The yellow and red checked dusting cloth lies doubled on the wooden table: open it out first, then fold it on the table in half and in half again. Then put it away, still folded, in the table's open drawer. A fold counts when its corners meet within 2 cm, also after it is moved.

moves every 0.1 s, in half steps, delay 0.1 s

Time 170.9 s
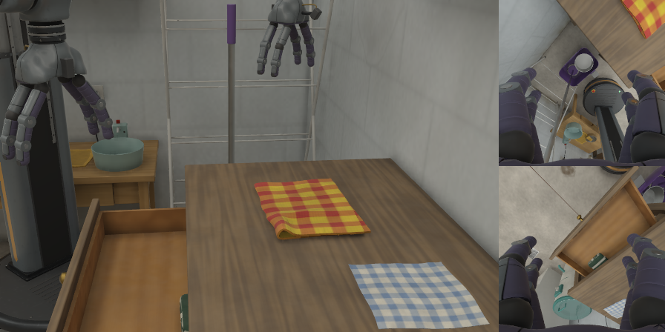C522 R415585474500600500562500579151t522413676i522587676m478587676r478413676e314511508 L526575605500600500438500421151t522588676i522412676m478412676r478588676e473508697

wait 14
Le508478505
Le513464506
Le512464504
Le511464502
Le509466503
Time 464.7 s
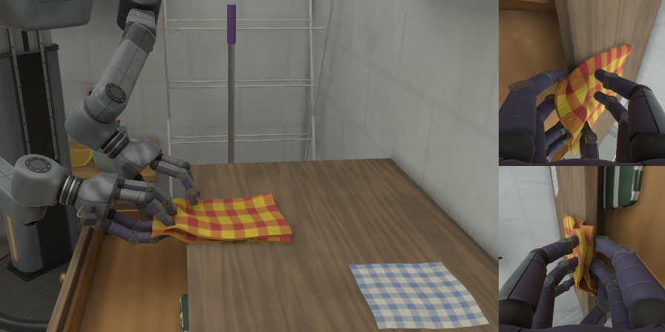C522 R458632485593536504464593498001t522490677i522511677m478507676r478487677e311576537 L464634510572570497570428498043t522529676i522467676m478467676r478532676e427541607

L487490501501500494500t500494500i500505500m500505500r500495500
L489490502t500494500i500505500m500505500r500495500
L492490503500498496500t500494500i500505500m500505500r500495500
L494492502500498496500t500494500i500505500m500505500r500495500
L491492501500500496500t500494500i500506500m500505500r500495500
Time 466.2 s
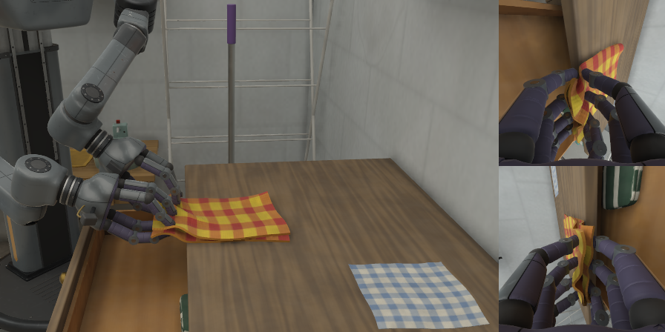C522 R458632485593536504464593498001t522490677i522511677m478507676r478487677e311576537 L458631510577564497564423498005t522507678i522483678m478486677r478513677e425541606

L497504502t500497498m500508499r500492499
L497504502m500504498r500491498
Lt500489495i500514494m500514494r500486494
Lt500476488i500532484m500532483r500469482
Lt500465479i500547471m500547469r500455468
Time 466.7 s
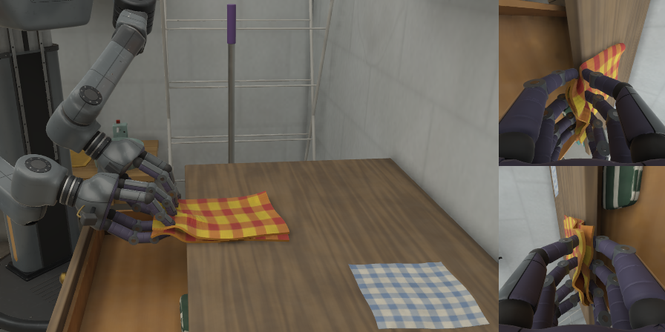C522 R458632485593536504464593498001t522490677i522511677m478507676r478487677e311576537 L457632510577564497564423498002t522506677i522484677m478487677r478509677e424541606

Lt500464476i500550466m500550464r500452464
Lr500453465
L500500500m500549466
R501496502 L500498500499500503500
R504480502499496510500 L503484501497498507500
R506462501500492522500 L509466503496494512500e544478510
R507446500501488528500 L512456504495492518500e555464512
R507444503502486532500 L515448505494492520500e560458516
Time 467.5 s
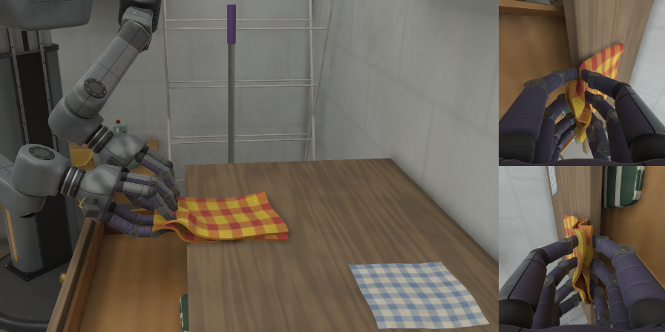C522 R459628485590543507457590497001t522491677i522511677m478507676r478487677e310570530 L458629511573568498568427500001t522504676i522484677m478488676r478508676e430539607

R507440503501488535500r500549466 L514444507494492523500e562462522
R508436505501490535500 L513442509495494525500
R510434508502492537500 L514440510497496525500
R513432509501494538500 L515438512498498527500
R515432509499496539500 L515440512497498528500
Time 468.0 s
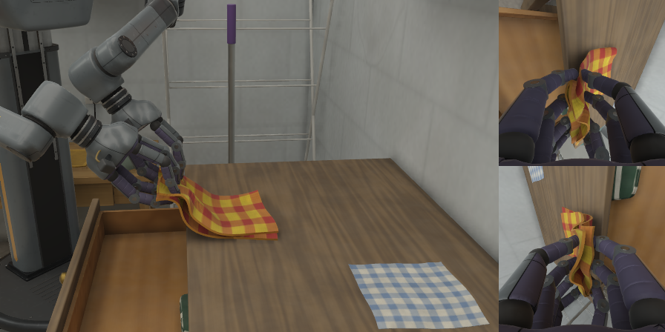C522 R461612487572568515432573493001t522491677i522511677m478508677r478488677e315548511 L461614512557582498582443508001t522504676i522484677m478488676r478508676e446530613

R516432511496498538500 L515440512497498528500r500454466
R516434514495500537500t500536477 L515442512498498530500
R517436515495500537500i500449464 L516442514496500531500
R520438516493500538500m500452464 L516444514495500529500
R523438516493498538500 L517446515497500528500
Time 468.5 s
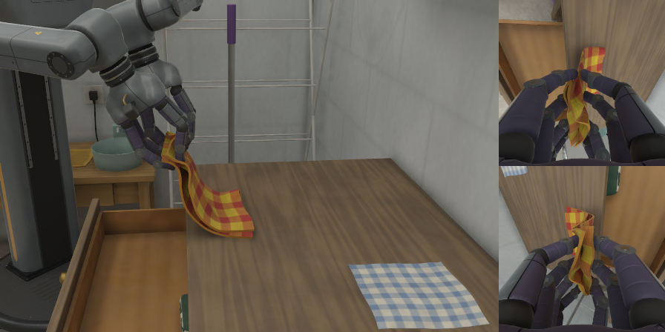C522 R464595490545589513412546491001t522491677i522511677m478508677r478488676e331534505 L463598516533594495594468510000t522504676i522484677m478488677r478508676e458525623

R523442516495498537500 L517448515497500528500
R521444515495498537500 L519450514498500530500
R521446515495498537500 L518450512498500530500
R524448515495498537500 L518452512498502530500
R525450517495498537500 L521454515498502530500i500551466
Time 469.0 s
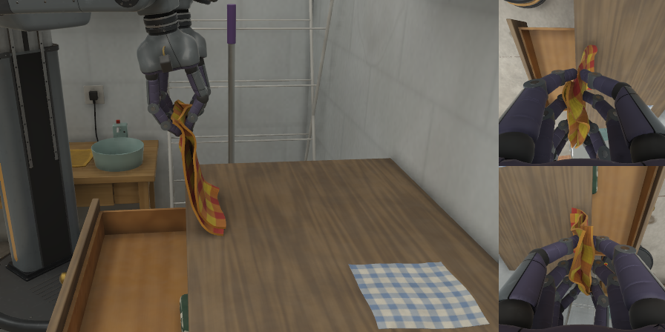C522 R468580493512599508401513489001t522491676i522512677m478508677r478488676e356521509 L467583519506599492599495511000t522503676i522484677m478488677r478508676e464523631

R525452517497498535500 L521456515497500528500
R521460515496498531500 L518464512497500525500
R518470512496498524500 L513474509499500520500
R507484507 L507486503498500511500
R501494502498500504500 L500494500
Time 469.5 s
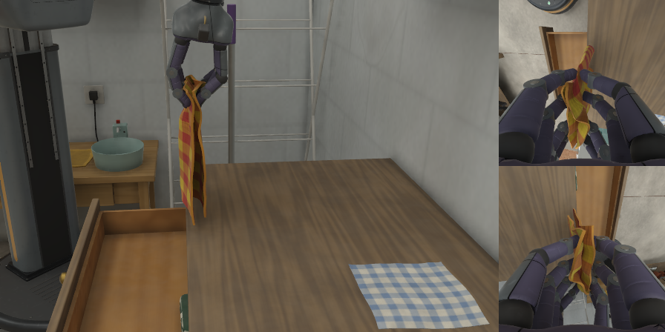C522 R473568497482598505402483488001t522492676i522512677m478508677r478488676e384508525 L472572523481598490598520510000t522503675i522484677m478488677r478507675e466522633

Lr500455467
hold
hold
hold
R499500503 L501500502
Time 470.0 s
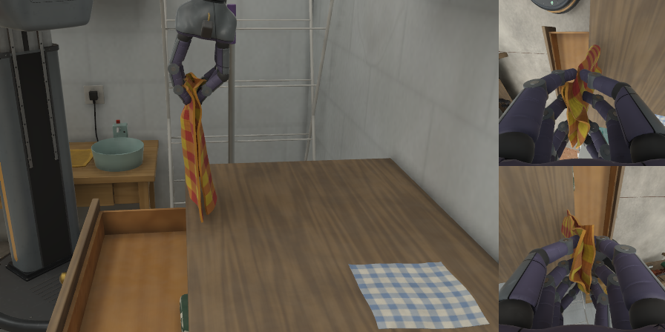C522 R473568497481598504403481488001t522492676i522512677m478508677r478488676e385507527 L471572522480597489597521509000t522503675i522484677m478488677r478507675e466523633

R499500503 L501500502
R501500502
hold
R501500502501500502500
hold
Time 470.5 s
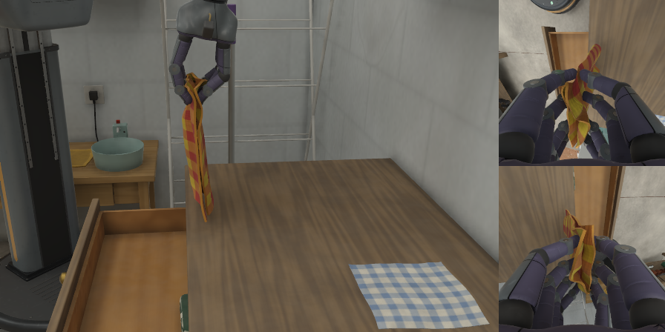C522 R474568497481598504403481488001t522492676i522512677m478508677r478488676e385507527 L472572523480597489597521509000t522503675i522484677m478488677r478507675e466523634

hold
hold
hold
hold
hold
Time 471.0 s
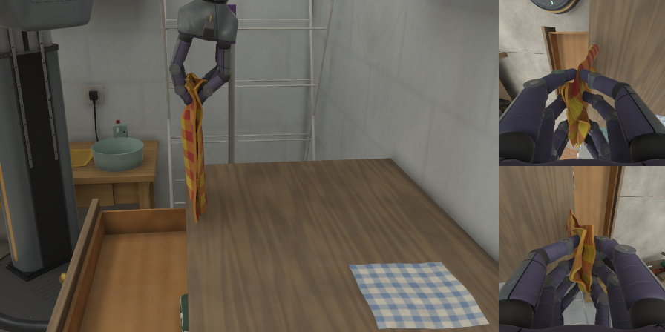C522 R474568497480598505403481488001t522492676i522512677m478508677r478488676e386507528 L472572523480597489597521509000t522503675i522484677m478488677r478507675e466523634

hold
hold
hold
hold
hold
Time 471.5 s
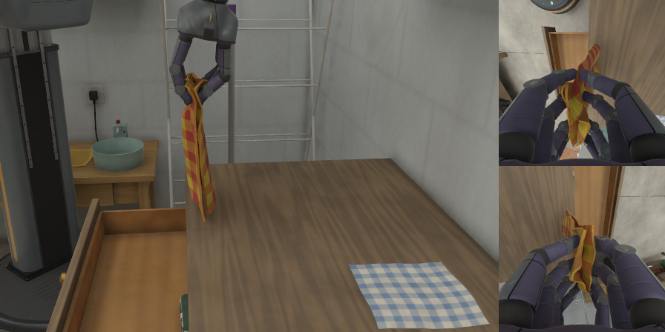C522 R474568497480598505403481488001t522492676i522512677m478508677r478488676e386507528 L472572523480597489597521509000t522503675i522484677m478488677r478507675e466523634

hold
hold
hold
hold
hold
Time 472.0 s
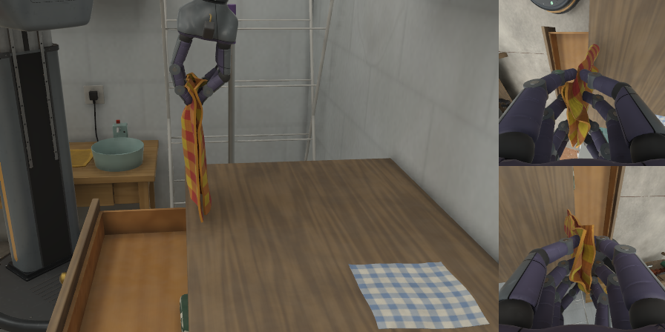C522 R474568497480598505403481488001t522492676i522512677m478508677r478488676e386507528 L472572523480597489597521509000t522503675i522484677m478488677r478507675e466523634

hold
hold
hold
hold
hold
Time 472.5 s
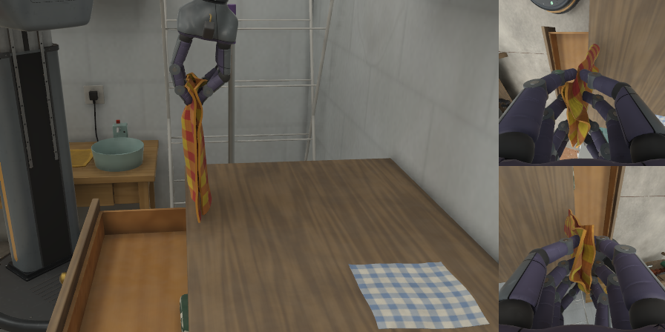C522 R474568497480598505403481488001t522492676i522512677m478508677r478488676e386507528 L472572523480597489597521509000t522503675i522484677m478488677r478507675e466523634

hold
hold
hold
hold
hold
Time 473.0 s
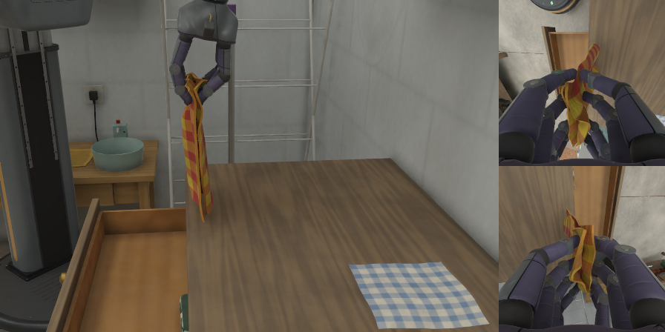C522 R474568497480598505403481488001t522492676i522512677m478508677r478488676e386507528 L472572523480597489597521509000t522503675i522484677m478488677r478507675e466523634

hold
hold
hold
R499498498 L499500503
R500498496 L499500506
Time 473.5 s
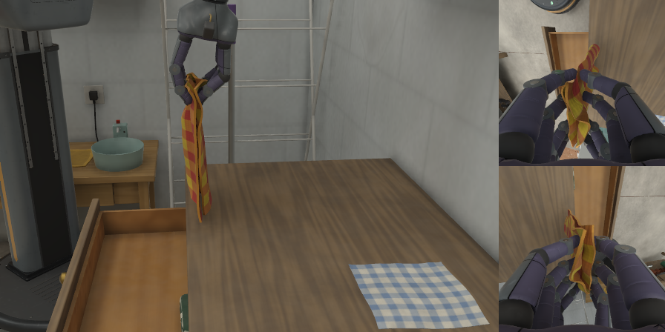C522 R474568497480598505403481488001t522492676i522512677m478508677r478488676e386507528 L472572523480597489597521509000t522503675i522484677m478488677r478507675e466523634

L500498504
hold
hold
L498500501
hold
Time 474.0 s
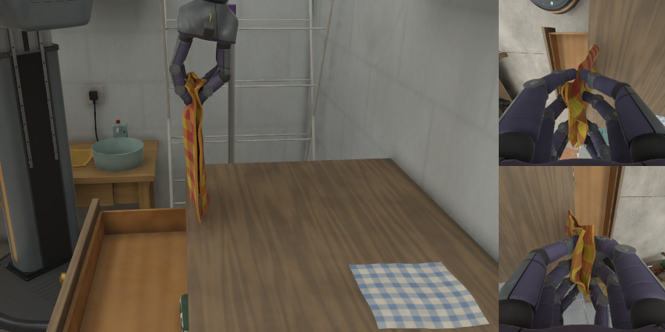C522 R474568497480598505403481488001t522492676i522512677m478508677r478488676e387506528 L472572523480597489597521509000t522503675i522484677m478488677r478507675e467523634

hold
R499498498
L498500501
R497500499 L497500499
hold
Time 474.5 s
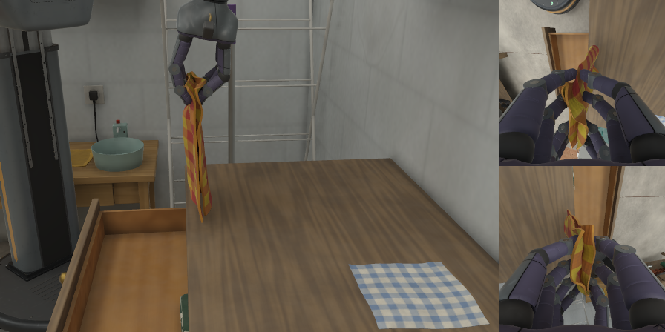C522 R473568496480598505403481488001t522492676i522512677m478508677r478488676e387506528 L472572523480597489597521509000t522503675i522484677m478488677r478507675e467523634

hold
R500498500
hold
hold
hold
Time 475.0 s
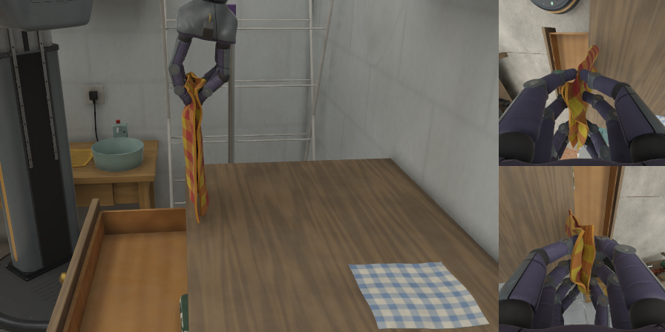C522 R473568496480598505403481488001t522492676i522512677m478508677r478488676e386506528 L472572523480597489597521509000t522503675i522484677m478488677r478507675e467523634

hold
hold
hold
hold
hold
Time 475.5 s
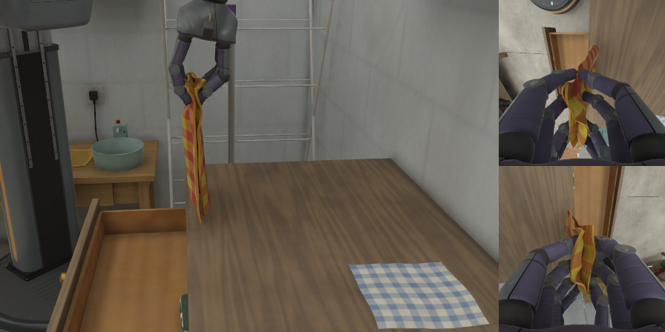C522 R473568496480598505403481488001t522492676i522512677m478508677r478488676e386506528 L472572523480597489597521509000t522503675i522484677m478488677r478507675e467523634

hold
hold
R499500498497500499500 L499500503506500501500
R499500498493500500500 L500500504508500502500
hold
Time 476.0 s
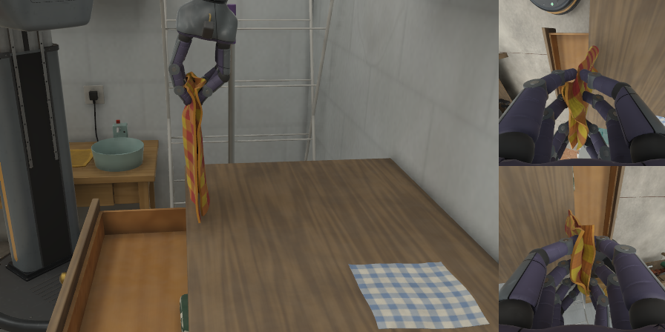C522 R473568496480598504403481488001t522492676i522512677m478508677r478488676e386507528 L472572524480597490597521510000t522503675i522484677m478488677r478507675e466522634

hold
hold
hold
hold
hold
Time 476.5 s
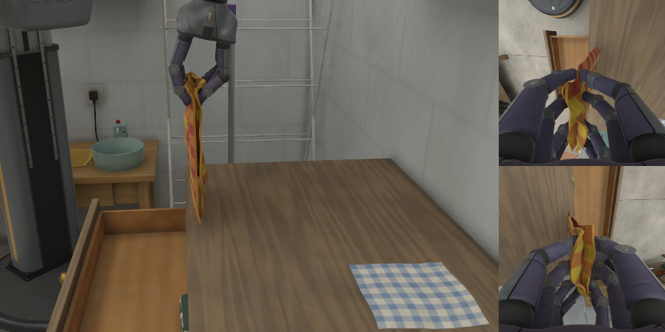C522 R473568496480598502403481488001t522492676i522512677m478508677r478488676e385507527 L472572524480598492597521510000t522503675i522484677m478488677r478507675e466522632

hold
hold
R500498500
hold
hold
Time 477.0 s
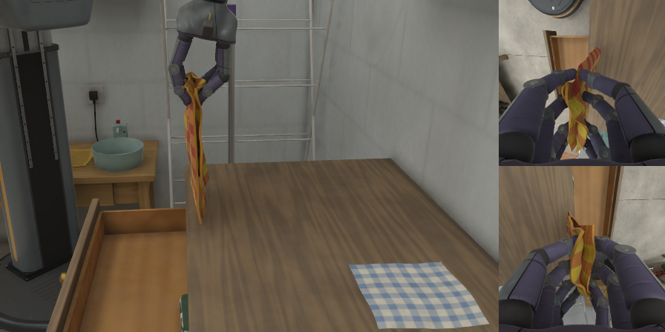C522 R473568496480598502403481488001t522492676i522512677m478508677r478488676e385507527 L472572524480598492597521510000t522503675i522484677m478488677r478507675e466522633

hold
hold
hold
hold
hold
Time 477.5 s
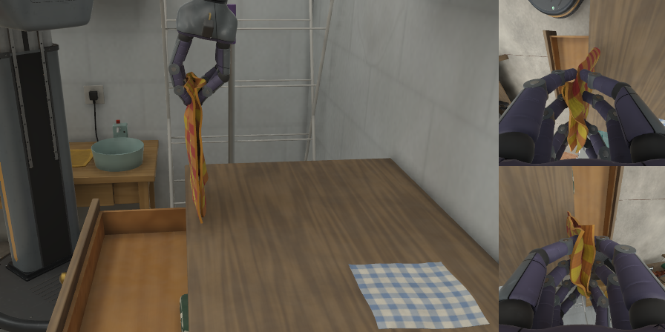C522 R473568496480598502403481488001t522492676i522512677m478508677r478488676e385507527 L472572524480598492597521510000t522503675i522484677m478488677r478507675e466522633

hold
R491500513 L491500515
R484502527499500503500 L485504529
R488510534 L488514534
R497522533 L497522533
R508534523 L508532523
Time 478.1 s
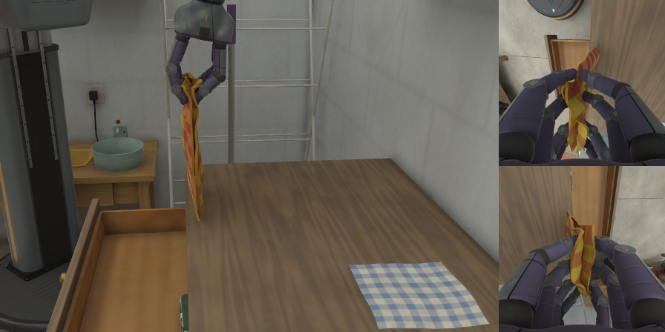C522 R471570502480598501403480488001t522492676i522512677m478508677r478488676e382509523 L469574529480598492597521510000t522503675i522484677m478488677r478507675e469525638

R519540514 L516540514503500501500
R528540506501500497500 L524540508502498496500
R533534503500500493500 L529536505501498494500
R533530503501502490500 L531532504502498492500
R531530504501502490500 L528530503502498489500
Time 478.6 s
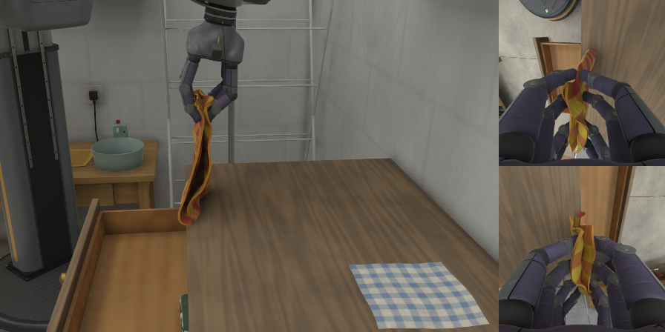C522 R478580505483598502402483489001t522492676i522512677m478508677r478488676e386512528 L476584532483598493598518512000t522503676i522484677m478488677r478507675e470528642

R528528503500500488500 L525528503502498489500
R523522502500500488500 L521524503502500489500
R513512501 L511512502
R504502500501500497500 L503502501501500497500
hold
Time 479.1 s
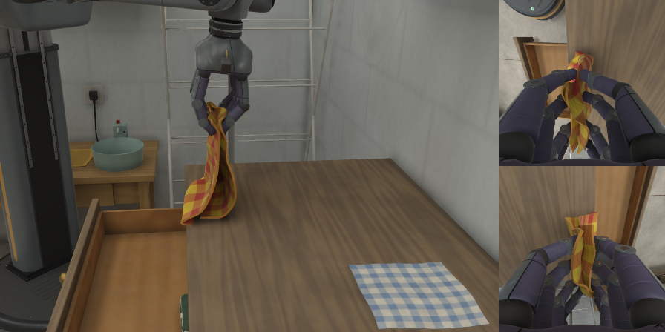C522 R484586505490599502401490489001t522491676i522512677m478508677r478488676e388515531 L481590533491599494599509512000t522503676i522484677m478488677r478508675e469528642

hold
hold
hold
hold
hold
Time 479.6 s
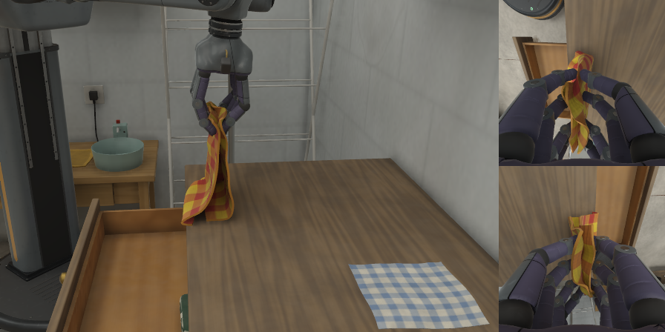C522 R484586505491600503401491489001t522491676i522512677m478508677r478488676e388515531 L481590533492599494599509512000t522503676i522484677m478488677r478508675e469528642

hold
hold
hold
hold
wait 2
R490484499500500504500 L490484499499500506500
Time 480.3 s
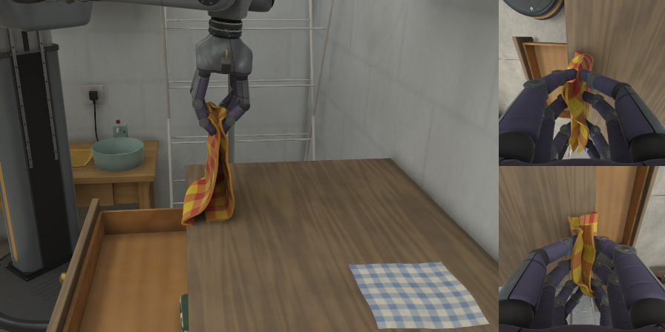C522 R484586505491600502401491489001t522491676i522512677m478508677r478488676e388515531 L481590533492599494599509512000t522503676i522484677m478488677r478508675e469528642

R480466499499500510500 L483468499499500510500
R472454497498500511500 L476458499498502511500
R469450496498498511500 L470452498498502511500
R468446495499498510500 L470448498499502510500
R469446496501498509500 L472448497500502507500
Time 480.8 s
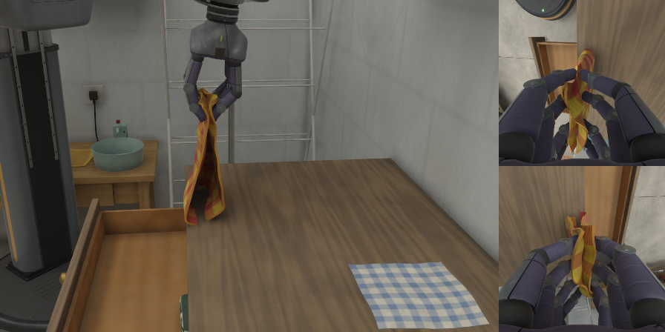C522 R479577505484599501402484489001t522492676i522512677m478508677r478488676e386511528 L476581532484598492598517511000t522503676i522484677m478488677r478507675e470527642

R459458496 L465458497502502506500
R452470495500500504500 L455474496
R442488492 L444490494e493512497
R441504493 L442506495
R455524496 L456526495
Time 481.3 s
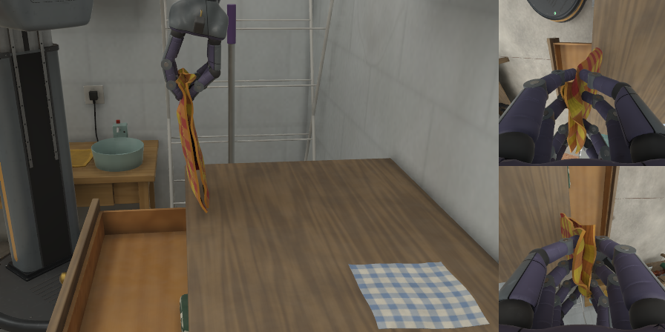C522 R467568503479598500403480488001t522492676i522512677m478508677r478488676e376510518 L465572531480598493597521510000t522503675i522484677m478488677r478507675e469525640

R475538497 L475538497
R490540499 L491540501
R497532499 L498532501
R500516500 L501518502
hold
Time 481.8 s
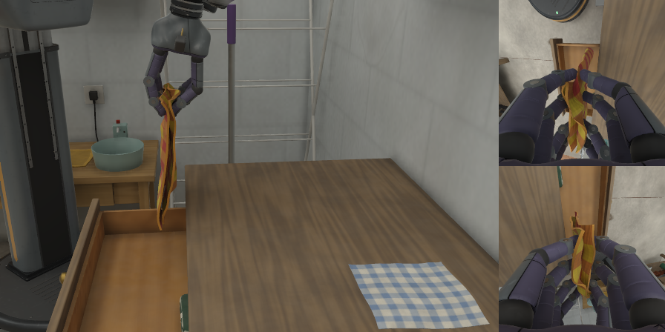C522 R460576503479598501403479488001t522492676i522512677m478508677r478488676e368514514 L458580530480598493597521510000t522503675i522484677m478488677r478507675e468530640

L498500501
hold
hold
hold
hold
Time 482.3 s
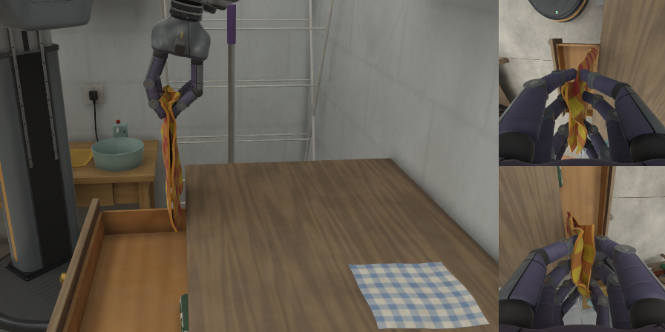C522 R460577503479598501403479488001t522492676i522512677m478508677r478488676e369515514 L458581530480598493597521510000t522503675i522484677m478488677r478507675e468530640

hold
hold
hold
hold
hold
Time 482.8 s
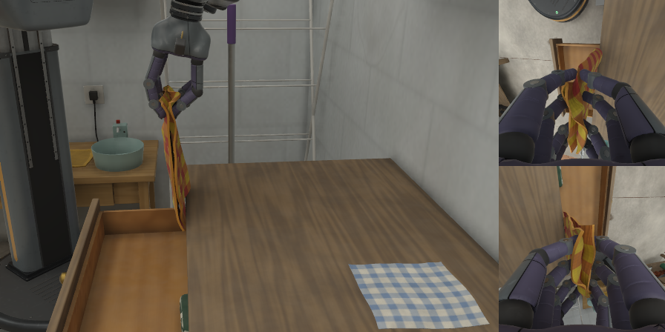C522 R460577503479598501403479488001t522492676i522512677m478508677r478488676e369515514 L458581530480598493597521510000t522503675i522484677m478488677r478507675e468530640

hold
hold
hold
hold
hold
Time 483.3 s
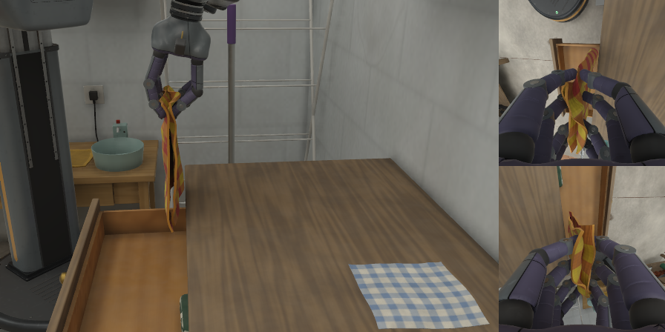C522 R460577503479598501403479488001t522492676i522512677m478508677r478488676e369515514 L458581530480598493597521510000t522503675i522484677m478488677r478507675e468530640

hold
hold
hold
hold
hold
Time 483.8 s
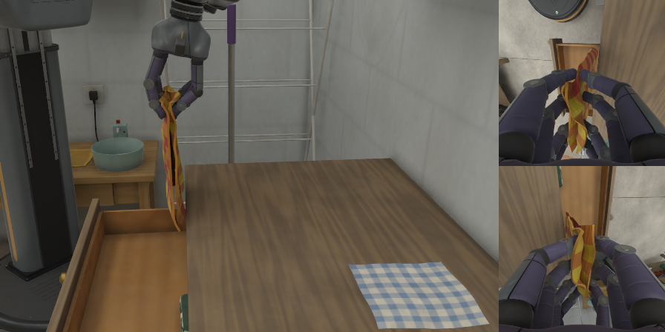C522 R460577503479598501403479488001t522492676i522512677m478508677r478488676e369515514 L458581530480598493597521510000t522503675i522484677m478488677r478507675e468530640

hold
hold
hold
hold
hold
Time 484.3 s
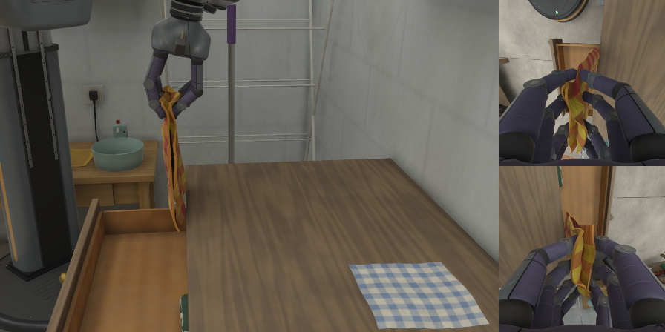C522 R460577503479598501403479488001t522492676i522512677m478508677r478488676e369515514 L458581530480598493597521510000t522503675i522484677m478488677r478507675e468530640

hold
hold
hold
hold
hold
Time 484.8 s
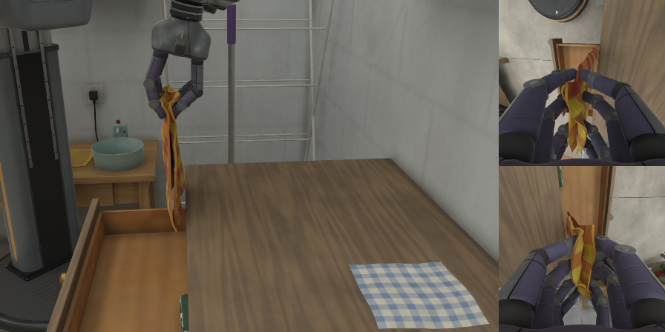C522 R460577503479598501403479488001t522492676i522512677m478508677r478488676e369515514 L458581530480598493597521510000t522503675i522484677m478488677r478507675e468530640

hold
hold
hold
hold
hold
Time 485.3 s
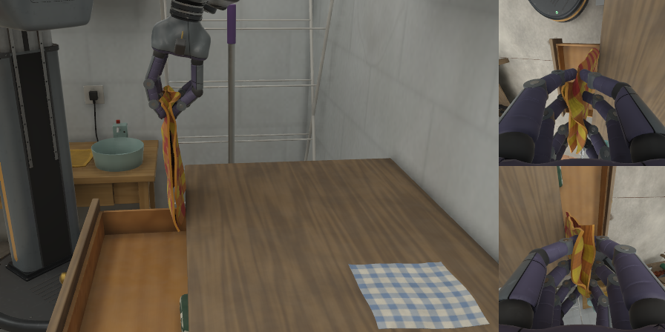C522 R460577503479598501403479488001t522492676i522512677m478508677r478488676e369515514 L458581530480598493597521510000t522503675i522484677m478488677r478507675e468530640

hold
hold
R513500501499500503500 L514500503499500503500
R528500503499500506500 L529502505499500506500
R542500506499500506500 L540504507499500506500
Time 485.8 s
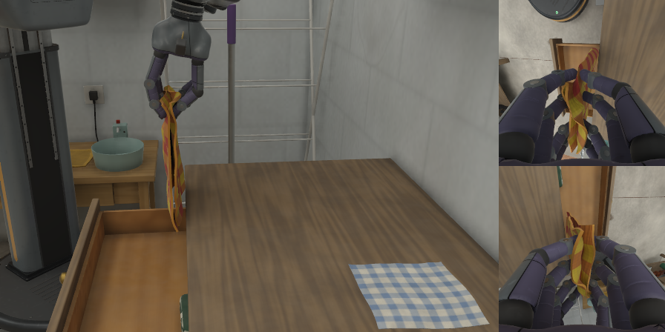C522 R461577503478598501403479488001t522492676i522512677m478508677r478488676e370514515 L459581530479598493597521510000t522503675i522484677m478488677r478507675e468530640

R547502506 L545504507500500504500
R544502505 L545502507
R541500504501500497500 L541502504501498497500
R541500504500500493500 L539502506500498493500
R541502504500500488500 L539502506501498490500
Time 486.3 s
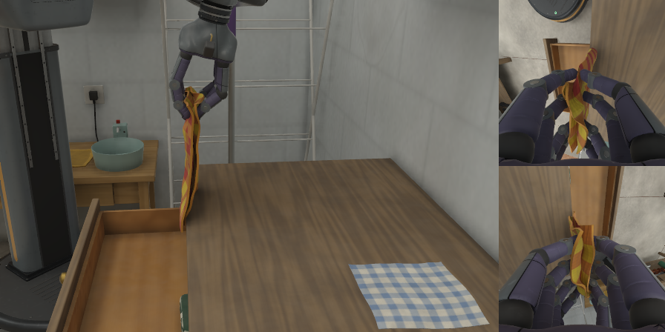C522 R473578504476597502403477489001t522492676i522512677m478508677r478488676e385512527 L471582532477597492597524511000t522503675i522484677m478488677r478507675e469529641

R541508504500500486500 L539506506503498486500
R538512504502502484500 L537512505504498483500
R533514503502502484500 L529514505502498484500
R524512501500500486500 L521512503501498487500
R513506501499500491500 L513506501502500492500
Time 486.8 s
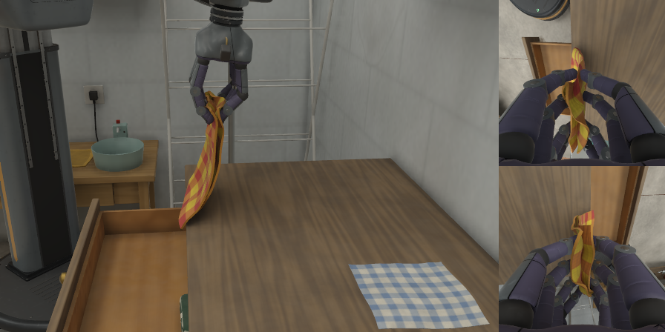C522 R484580505489599503401489489001t522491676i522512677m478508677r478488676e389512532 L481584533489599493599511512000t522503676i522484677m478488677r478508675e470526642

hold
L498500501
hold
hold
hold
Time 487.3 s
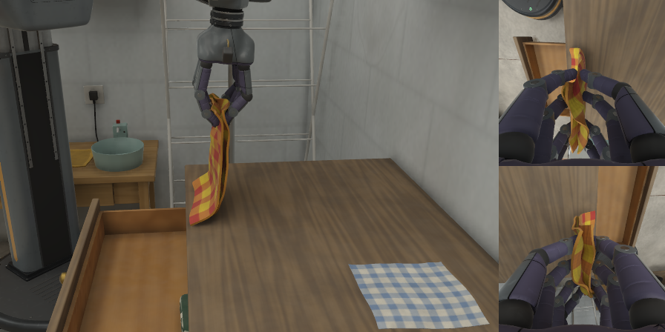C522 R486581506492600503401493489001t522491676i522512677m478508677r478488676e388513531 L483585533493600494599508513000t522504676i522484677m478488677r478508675e470526642

hold
hold
hold
hold
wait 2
R501500509497498499500 L501500509
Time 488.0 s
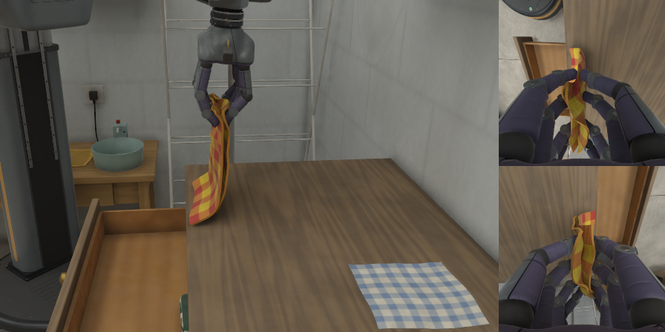C522 R486581506492600503401493489001t522491676i522512677m478508677r478488676e388513531 L483585533493600494599508513000t522504676i522484677m478488677r478508675e470526642

R500500519492498498500 L499502517
R500500522490498499500 L500502522
R500500522492496498500 L501500523
R500500522493496500500 L500500522
R498500518493498500500 L500502519
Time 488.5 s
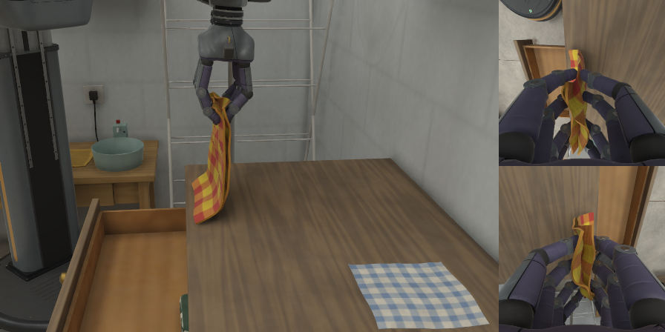C522 R486582510494600496401493488001t522491676i522512677m478508677r478488676e385514528 L483585537493600494599508512000t522504676i522484677m478488677r478508675e472527646

R500500512 L500502512
hold
hold
hold
hold
